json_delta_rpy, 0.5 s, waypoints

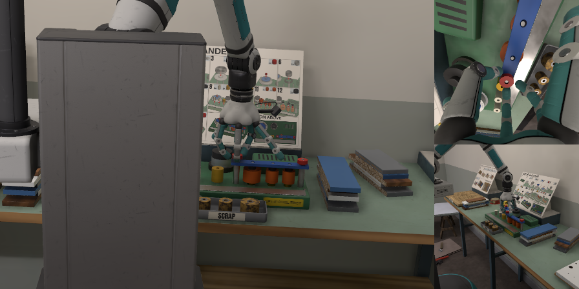R 480 -293 83, 1 0 -100, -68 74 0, 35, tips 0 -25 146, 113 -37 129, 15 21 146, -15 20 146, -113 -37 129. Base. Camera -1178 -19 646, 94 -12 -31, -11 -99 5

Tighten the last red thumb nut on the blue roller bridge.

{"arm": {"position": {"x": 0.0, "y": 0.0, "z": -0.2}, "rotation": {"roll": 0.0, "pitch": 0.0, "yaw": -28.2}, "grip": 0.06, "thumb": {"thumb_x": 0.0, "thumb_y": 5.3, "thumb_z": 0.2}, "index": {"index_x": -0.2, "index_y": 0.0, "index_z": 0.0}, "middle": {"middle_x": -4.6, "middle_y": -6.1, "middle_z": 0.1}, "ring": {"ring_x": 3.1, "ring_y": -4.7, "ring_z": 0.2}, "little": {"little_x": 0.6, "little_y": 0.3, "little_z": 0.8}}}
